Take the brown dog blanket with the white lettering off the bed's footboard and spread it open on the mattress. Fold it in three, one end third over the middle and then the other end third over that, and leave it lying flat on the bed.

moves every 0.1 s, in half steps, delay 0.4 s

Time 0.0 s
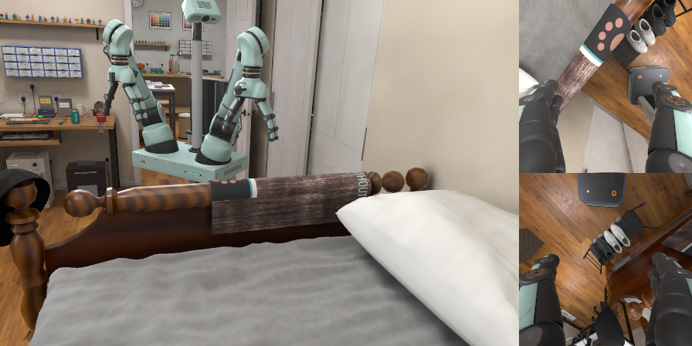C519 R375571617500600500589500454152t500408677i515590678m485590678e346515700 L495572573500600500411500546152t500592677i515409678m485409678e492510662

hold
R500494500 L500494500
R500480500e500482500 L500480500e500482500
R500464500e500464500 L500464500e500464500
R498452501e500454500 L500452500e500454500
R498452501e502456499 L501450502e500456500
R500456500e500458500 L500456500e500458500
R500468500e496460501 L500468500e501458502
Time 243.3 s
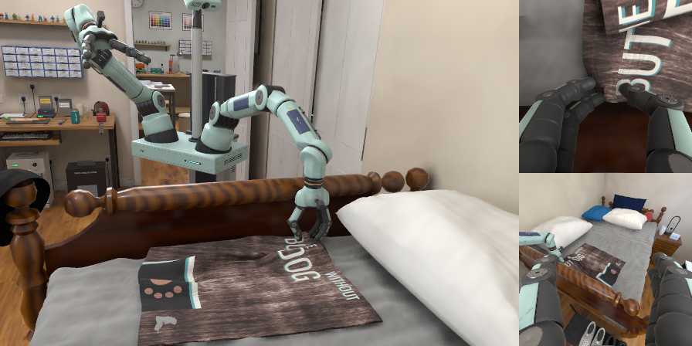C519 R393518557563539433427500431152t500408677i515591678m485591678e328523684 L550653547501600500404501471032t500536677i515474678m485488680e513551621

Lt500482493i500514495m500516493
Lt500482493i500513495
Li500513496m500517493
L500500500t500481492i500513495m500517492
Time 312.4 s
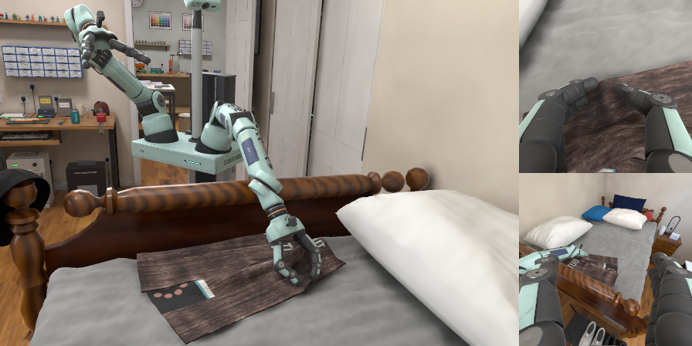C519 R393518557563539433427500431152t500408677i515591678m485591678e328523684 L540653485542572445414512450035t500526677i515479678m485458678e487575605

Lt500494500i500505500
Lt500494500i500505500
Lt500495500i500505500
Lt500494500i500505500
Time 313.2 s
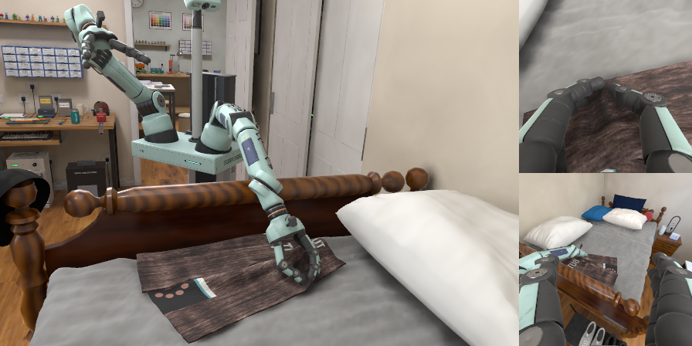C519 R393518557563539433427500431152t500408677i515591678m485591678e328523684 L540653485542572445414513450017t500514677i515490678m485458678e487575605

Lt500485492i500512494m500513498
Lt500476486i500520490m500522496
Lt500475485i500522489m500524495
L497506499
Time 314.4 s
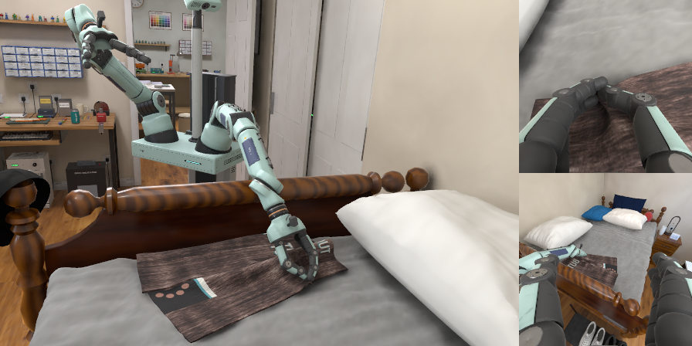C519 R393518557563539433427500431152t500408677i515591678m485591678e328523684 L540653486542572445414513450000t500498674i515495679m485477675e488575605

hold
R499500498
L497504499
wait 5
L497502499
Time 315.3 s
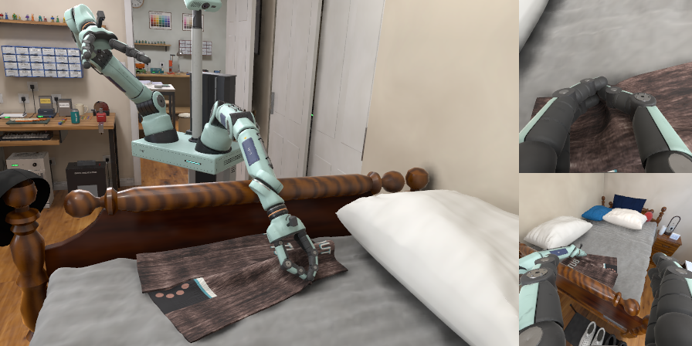C519 R393518557563539433427500431152t500408677i515591678m485591678e329523683 L540653485542572445414512450000t500498674i515495679m485478675e487575605

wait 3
L498504501500500500500
L497500503501500502500
L494492507500502504500
L492478512500504511500
L485458523500504517500
L484444530500506522500
L479442534500508523500
L476448539504510522500e550422541
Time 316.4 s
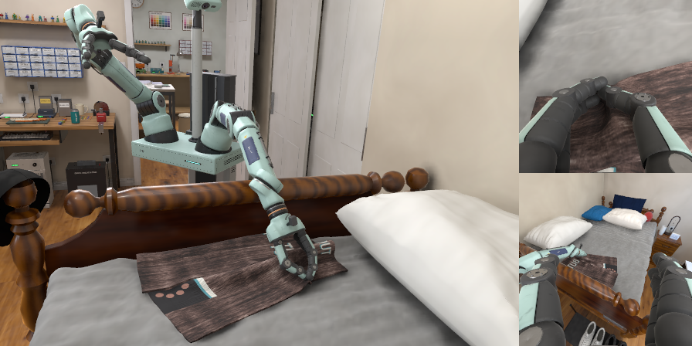C519 R393518556563539433427500431152t500408677i515591678m485591678e329523684 L539652486541572445414512451000t500498674i515495679m485479675e488573605

L471456547511512517500e545432540
L468466557518514513500
L464480563523516509500
L465494565527516503500
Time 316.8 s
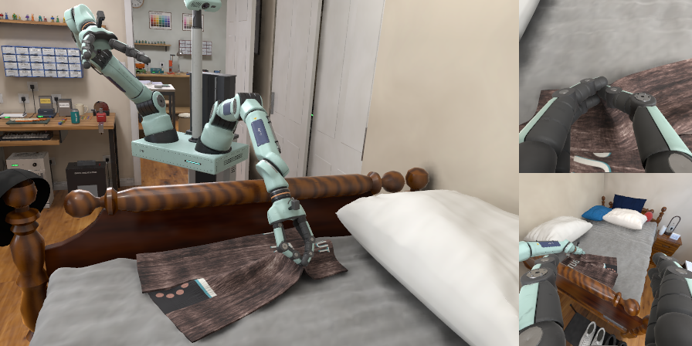C519 R393518557563539433427500431152t500408677i515591678m485591678e329523683 L535642491528577443411499454000t500498674i515495679m485479675e494556610

L467506564529516502500
L470514561529516504500
L476522556529514504500
L482532548527510503500
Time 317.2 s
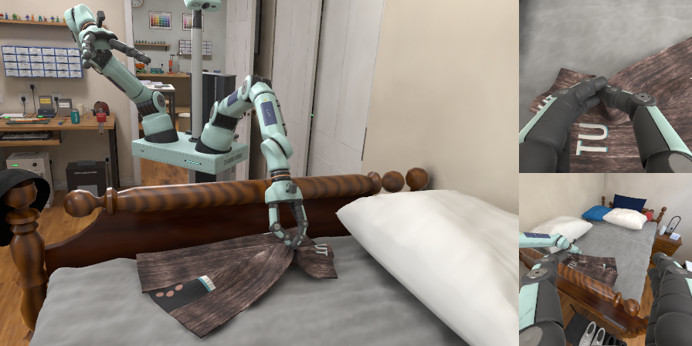C519 R393518557563539433427500431152t500408677i515591678m485591678e329523683 L528635503516585449407495463000t500498674i515495679m485479675e500542618

L483536541525510503500
L487532533521508505500
L492522524516506502500m500507497
L495514515
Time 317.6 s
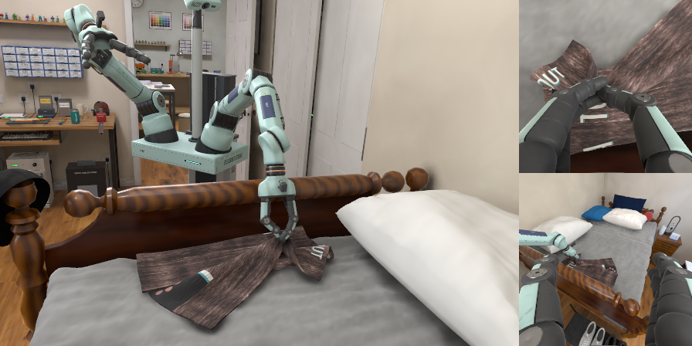C519 R393518557563539433427500431152t500408677i515591678m485591678e328523684 L522638516510593465404500473000t500498674i515495679m485479675e501538621

L498506505504502500500
hold
hold
hold
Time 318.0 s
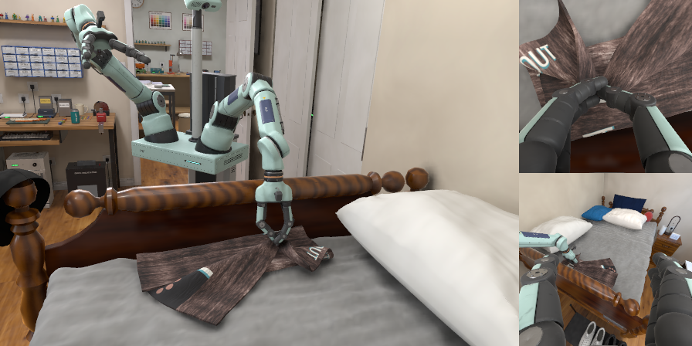C519 R393518556563539433427500431152t500408677i515591678m485591678e329523684 L519645523506597478402501479000t500498674i515495679m485479675e500542619

hold
Lt500484489i500521489m500506498
Lt500501497i500505495m500501500
Lt500517501i500486499m500494502
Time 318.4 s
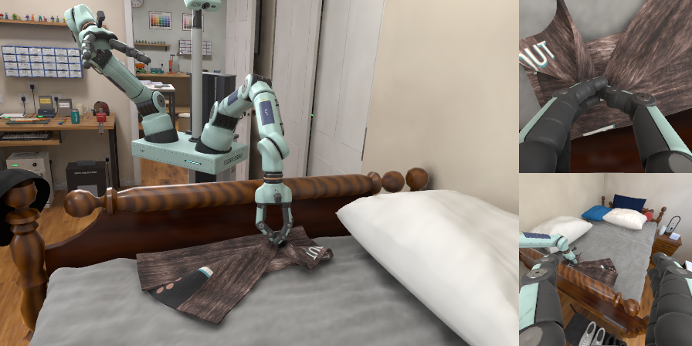C519 R393518557563539433427500431152t500408677i515591678m485591678e329523684 L519645524505598480402501480000t500498674i515495679m485480675e500543618

Lt500531503i500478500m500490503
Lt500529504
Li500485501
Li500493500m500498501
hold
L498494501t500502500i500496500m500498500
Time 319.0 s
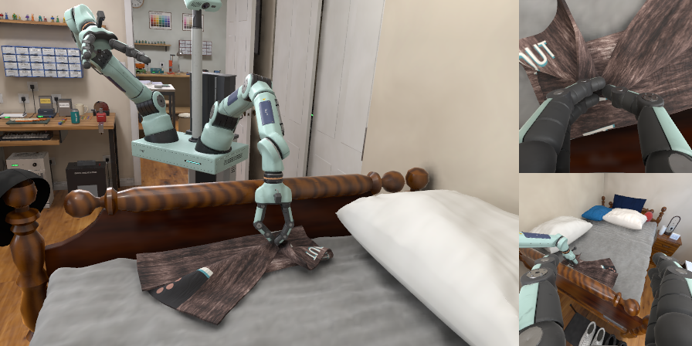C519 R393518557563539433427500431152t500408677i515591678m485591678e329523684 L519645524505598480402501480009t500512674i515486677m485476676e500543618

L498484501t500503500m500498500
L500464500i500497500m500498500
L499440496499498498500t500506500i500495500m500495500
L488434481494496496500t500502500i500497500m500497500
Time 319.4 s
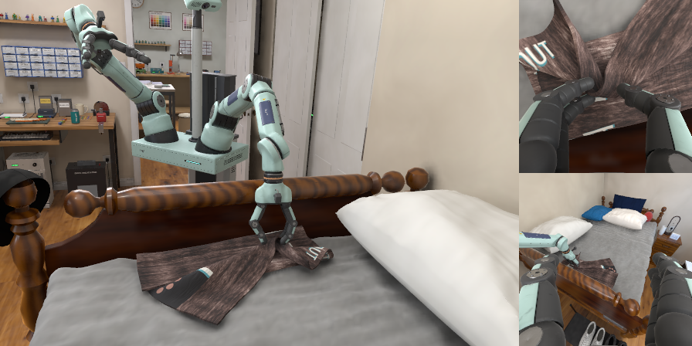C519 R393518557563539433427500431152t500408677i515591678m485591678e329523684 L519645524505598480402501480038t500531677i515471678m485470678e500543618

L471456451485494493500t500505500i500495500m500495500
L458484428479494489500t500507500i500493500m500493500
L451504416475492486500t500508500i500492500m500492500
L449512412475490484500t500506500e446532469
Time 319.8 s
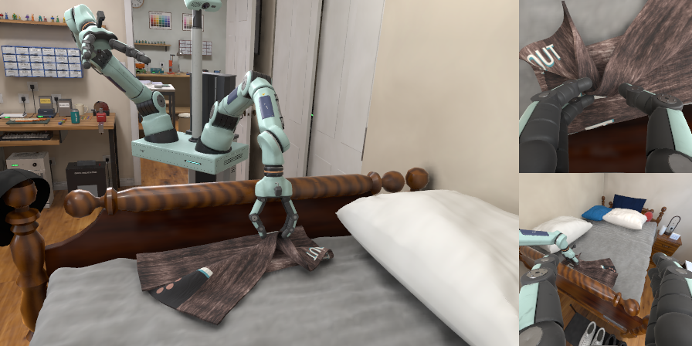C519 R393518556563539433427500431152t500408677i515591678m485591678e328523684 L519638523506598480402502479044t500534677i515468678m485468678e499539619

L448516413473490485500
L448516413473492485500
L449516412473492485500
L450518414473492485500
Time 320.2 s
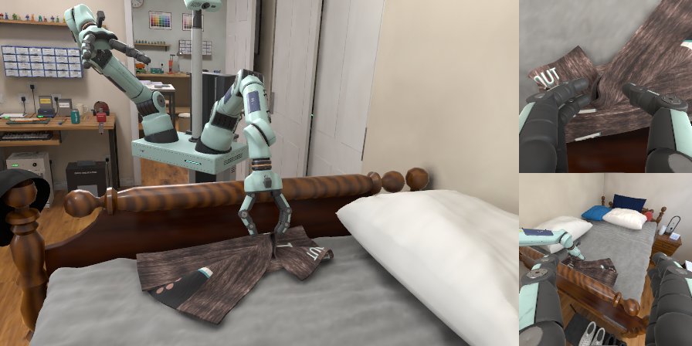C519 R393518556563539433427500431152t500408677i515591678m485591678e328523684 L511633510514594468404505474058t500541677i515461678m485461678e491540616

L455516421473492487500
L462512435479494489500
L475508456484496491500
L486506475
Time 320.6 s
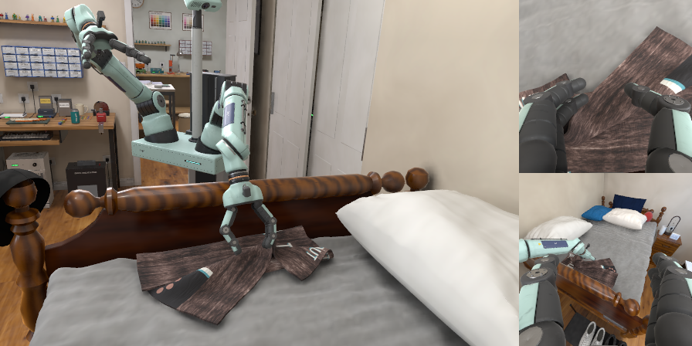C519 R393518557563539433427500431152t500408677i515591678m485591678e329523684 L501635491526584453406510466064t500544677i515458678m485458678e478550609

L494502490495498498500
L499500496
hold
hold
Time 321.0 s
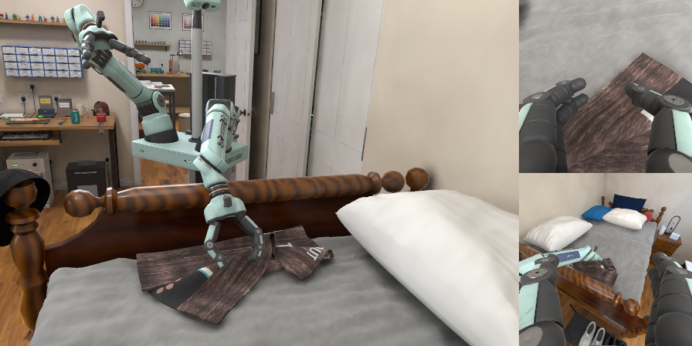C519 R393518556563539433427500431152t500408677i515591678m485591678e329523684 L493638477535574443409512460064t500544677i515458678m485458678e467565604

L502506499500504500500
L503512497500508500500
L506524493500514500500
L507534491500518500500
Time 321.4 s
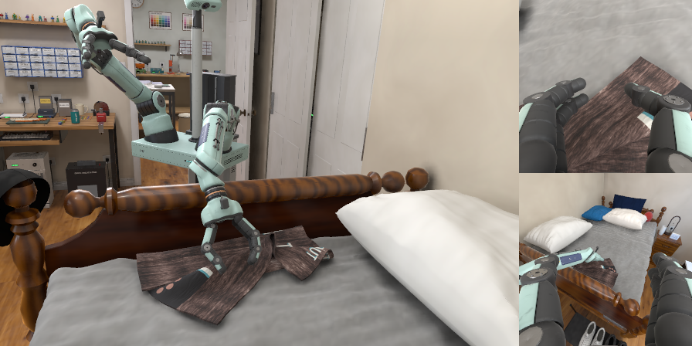C519 R393518557563539433427500431152t500408677i515591678m485591678e329523684 L492638476536573442410512459064t500544677i515458678m485458678e466568603

L510540492500518500500
L507538491500518500500
L504534494498512501500
L500532496498506501500
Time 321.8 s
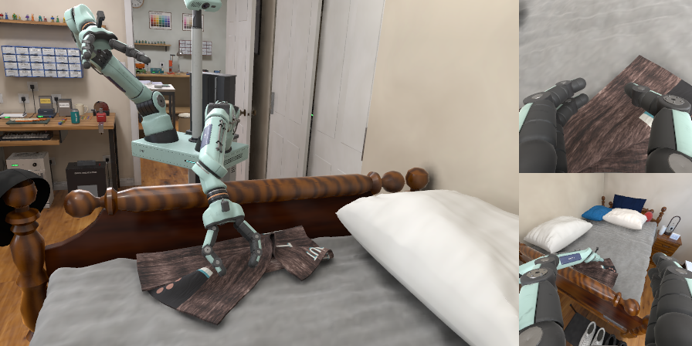C519 R393518557563539433427500431152t500408677i515591678m485591678e329523683 L493641475533573440407512464064t500544677i515458678m485458678e468568603

L499528498497502499500
L501520497
L499510498
hold
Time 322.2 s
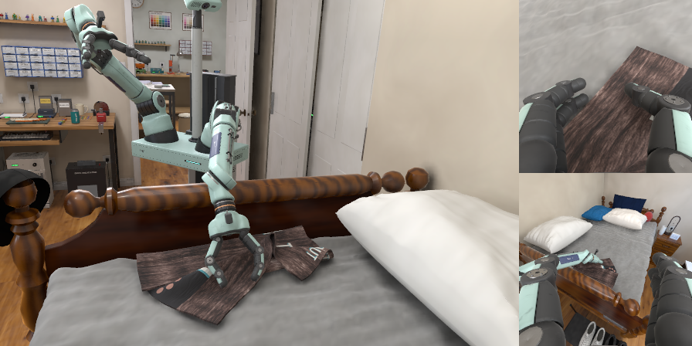C519 R393518556563539433427500431152t500408677i515591678m485591678e329523683 L494649473526572436404512475064t500544677i515458678m485458678e472573603

hold
Lt500499500i500502500m500502500
Lt500495500i500505500m500505500
hold
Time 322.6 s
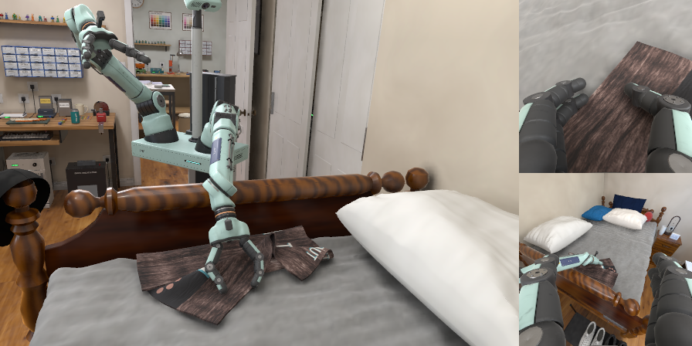C519 R393518557563539433427500431152t500408677i515591678m485591678e329523684 L494653473525571435404512476064t500544676i515458678m485458678e472576602

Li500505500m500505500
Lt500495500i500505500m500505500
Lt500495500i500505500m500505500
Lt500495500i500505500m500505500
Lt500495500i500505500m500505500
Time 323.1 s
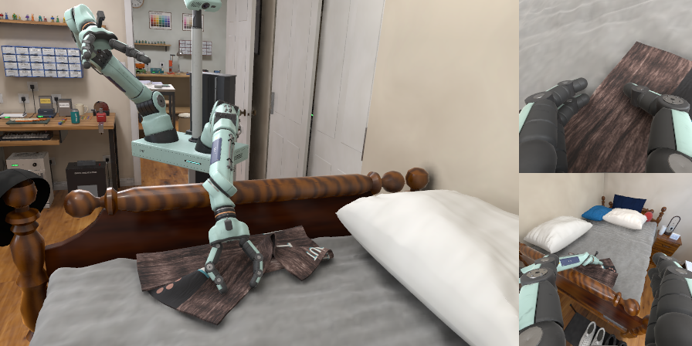C519 R393518557563539433427500431152t500408677i515591678m485591678e329523684 L494653472525571435404512476058t500542676i515461678m485461678e472576602

Lt500495500i500505500m500506500
Lt500495500i500505500
Lt500495500i500505500m500506500
L498506501t500495500i500505500m500506499
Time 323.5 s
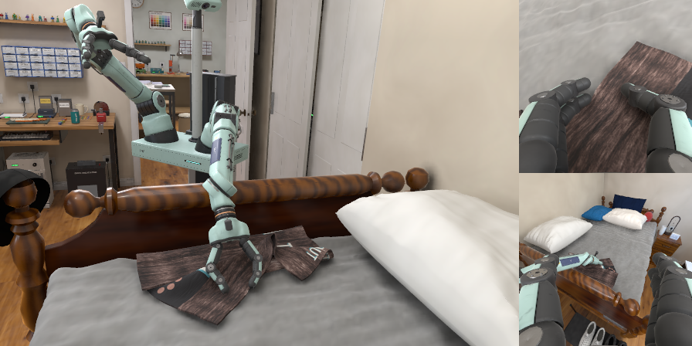C519 R393518557563539433427500431152t500408677i515591678m485591678e329523684 L494653472525571435404512476050t500538677i515466678m485463678e472576602

Lt500495500i500505500m500506499
L498506501t500495500i500505500m500506499
Lt500495500i500505500
Lt500495500i500505500
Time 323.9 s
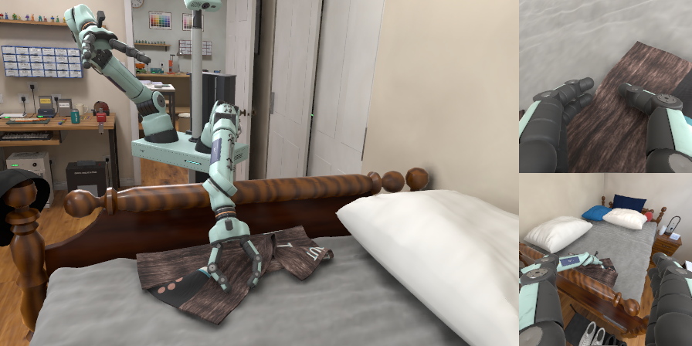C519 R393518557563539433427500431152t500408677i515591678m485591678e329523683 L495653473526571435404513476041t500532677i515472678m485465679e472576602

Lt500495500i500505500m500506500
Lt500495500i500505500
Lt500495500i500505500
Lt500495500i500505500m500507499
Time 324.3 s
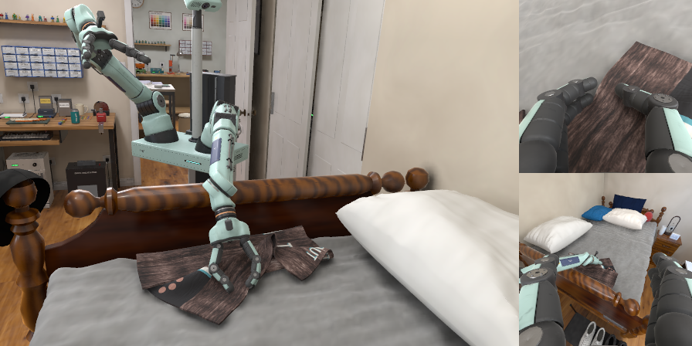C519 R393518557563539433427500431152t500408677i515591678m485591678e329523684 L495653473526571435404513476032t500527677i515478678m485467678e472576602

Lt500495500i500505500
Lt500495500i500505500m500507499
Lt500495500i500505500m500507499
Lt500495500i500505500
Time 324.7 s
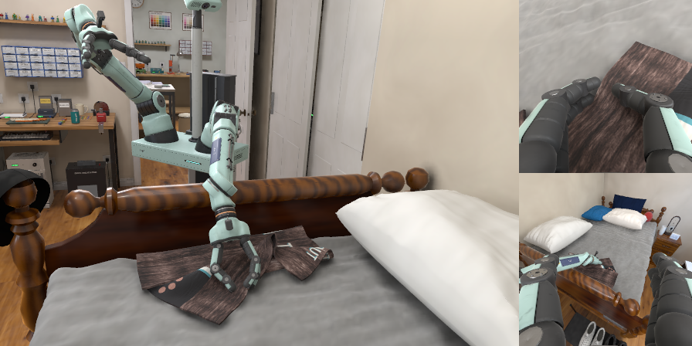C519 R393518557563539433427500431152t500408677i515591678m485591678e328523684 L495653473526571435404513476023t500521677i515483678m485468679e472576602

Lt500495500i500505500
Lt500495500i500505500m500507500
Lt500495500i500506500
Lt500495500
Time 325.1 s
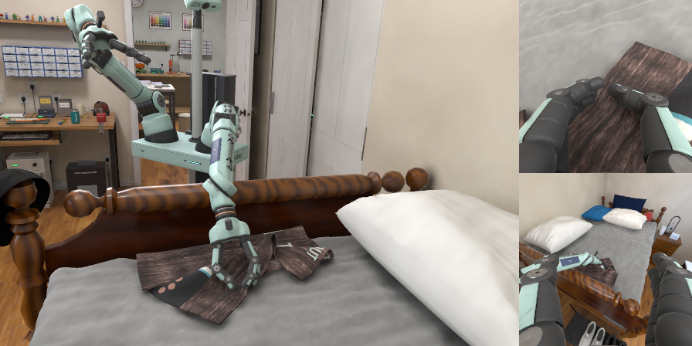C519 R393518557563539433427500431152t500408677i515591678m485591678e328523684 L495653473526571435404513476013t500515677i515489678m485470679e472576602

Lt500495500m500508499
hold
Lt500496499m500508499
Lm500508499
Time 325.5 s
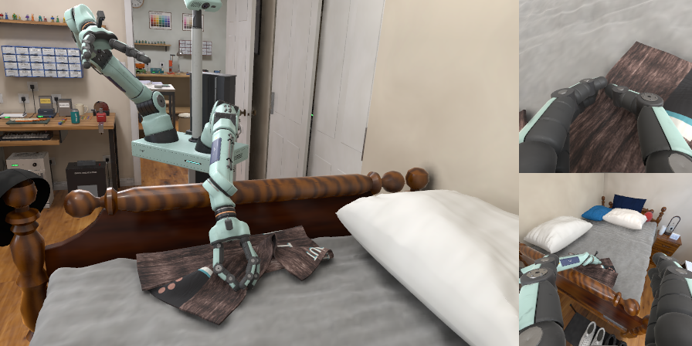C519 R393518557563539433427500431152t500408677i515591678m485591678e328523684 L495653473526571435404513476005t500510677i515494678m485471679e472576602

Lm500508499
L496508500m500508499
Lm500508499
L496508501m500508499
Lm500508499
